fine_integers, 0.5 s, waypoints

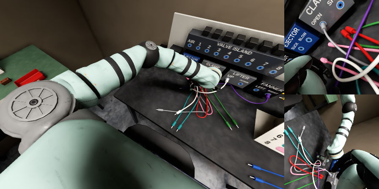R 363 -272 292, 33 -8 -94, 25 97 0, 13, tips 14 22 90, 14 58 91, 5 36 62. L 531 -36 24, -15 10 -98, -94 -31 11, 11, tips 14 -22 90, 14 -57 91, 6 -36 62. Base. Head 30 56. Camera 98 33 540, 41 28 -87, 50 -87 -5
36270,-27209,29152,3495,27691,-609,1299,1380,2153,9023,1414,5777,9143,506,3649,6236,53108,-3550,2405,25231,-18429,-2806,1143,1412,-2229,9020,1433,-5656,9115,555,-3609,6182,0,0,0,5220,9772

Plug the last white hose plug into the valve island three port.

36261,-27141,29170,3494,27691,-612,1281,1409,2198,8975,1365,5771,9146,553,3636,6199,53054,-3496,4777,25011,-19234,-2560,1422,1412,-2029,9020,1433,-5856,9115,556,-3611,6195,16,69,4,5218,9772
